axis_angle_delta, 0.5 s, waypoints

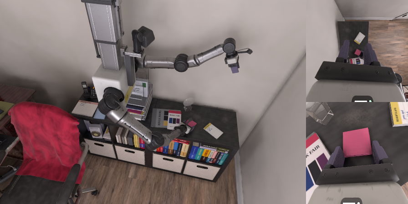R 553 97 768, 41 77 -48, 88 -47 0, 75. L 767 189 1338, 49 -8 -87, -18 -98 -1, 40. Base. Camera 448 -912 2090, -14 67 -73, 98 22 1

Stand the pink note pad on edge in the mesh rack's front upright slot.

right position: -0.7 0.2 4.6; rotation: -0.66 0.75 -0.07 9.1; gripper: 6.5
